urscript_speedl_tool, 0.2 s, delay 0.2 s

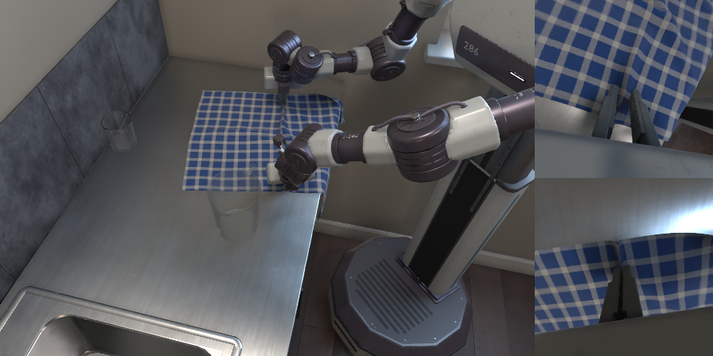R 46 868 1041, 0 99 16, 100 0 3, 2. L 47 864 730, -6 84 54, 99 0 11, 20. Camera 869, 0 76 64, 100 0 0

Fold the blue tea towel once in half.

speedl(in_tool([0.000, 0.000, 0.000, 0.00, 0.00, 0.00]), a=5) # right
rq_move(255) # right
speedl(in_tool([0.003, -0.002, 0.006, 0.00, 0.03, -0.01]), a=5) # left
rq_move(236) # left
